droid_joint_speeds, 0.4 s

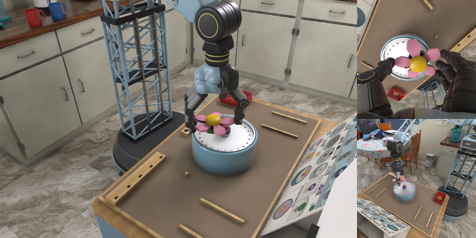R joints 58 74 52 75 118 -60 -41, 761 -404 179, 0 0 -100, -70 -71 0, 104, tips 0 -66 176, 30 65 178, 0 61 178, -30 64 178. Torso joints 718. Camera 1179 -950 666, -59 57 -58, 71 70 -4

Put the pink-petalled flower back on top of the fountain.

[-0.03, -0.04, -0.01, 0.13, -0.02, 0.05, 0.16, 0.34, 0.000, 0.000, 0.000, 0.000, 0.000, 0.000, 0.000, 0.000, 0.000, 0.000, 0.000, 0.000, 0.000]
